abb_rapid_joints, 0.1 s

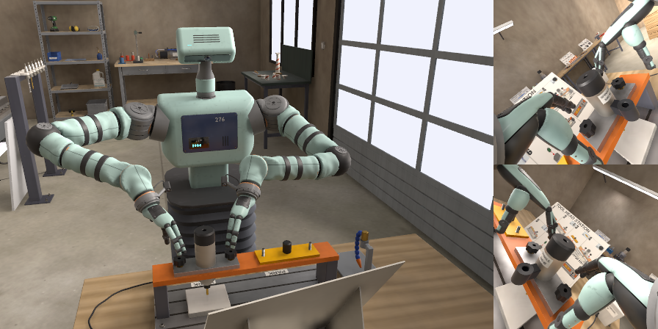R joints 72 73 -81 122 50 -44 85, 484 -157 1017, 13 23 -96, 92 34 21, 81, tips 13 -10 103, 18 89 104, 3 90 105. L joints 63 39 -62 114 54 -79 93, 483 -6 1016, 13 -23 -96, -92 33 -21, 81, tips 12 10 103, 18 -89 104, 3 -90 106. Torso joints 313. Base. Camera 1408 -175 1561, -92 21 -34, 22 97 -1
T_ROB_R: MoveAbsJ [72.2,73.4,-80.6,121.9,50.2,-44.0,85.1], vmax, fine, tool0;
T_ROB_R: g_MoveTo 80.6;
T_ROB_R: Set_thumb [12.6,-10.5,103.2];
T_ROB_R: Set_index [17.9,88.6,104.4];
T_ROB_R: Set_middle [3.2,89.5,105.1];
T_ROB_L: MoveAbsJ [63.2,39.3,-61.7,113.5,53.5,-78.8,92.7], vmax, fine, tool0;
T_ROB_L: g_MoveTo 80.6;
T_ROB_L: Set_thumb [12.4,10.3,103.3];
T_ROB_L: Set_index [17.6,-89.0,104.3];
T_ROB_L: Set_middle [3.2,-89.7,105.6];
Set_torso [312.6];
Set_base [0.0,0.0,0.0];

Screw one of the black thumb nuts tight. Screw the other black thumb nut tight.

T_ROB_R: MoveAbsJ [74.4,72.7,-82.3,120.3,54.3,-43.3,81.6], vmax, fine, tool0;
T_ROB_R: Set_thumb [12.6,-3.5,104.2];
T_ROB_R: Set_index [17.9,85.6,105.4];
T_ROB_R: Set_middle [3.2,86.5,105.1];
T_ROB_L: MoveAbsJ [63.3,38.5,-61.7,113.3,53.8,-81.4,95.3], vmax, fine, tool0;
T_ROB_L: Set_thumb [12.4,3.3,104.3];
T_ROB_L: Set_index [17.6,-86.0,105.3];
T_ROB_L: Set_middle [3.2,-86.7,105.6];
Set_base [-0.1,0.0,0.0];
